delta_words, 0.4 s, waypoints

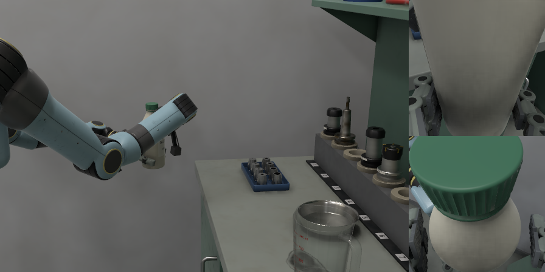R -167 466 1511, -47 56 68, 83 0 56, 104. L -143 532 1492, 91 26 -33, -34 0 -94, 68. Camera 599, 0 29 96, 100 0 0

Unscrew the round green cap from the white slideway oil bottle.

R right 6 up 24 near 10 tipnear 8 tipright 6 L up 1 tipaway 0 close 10
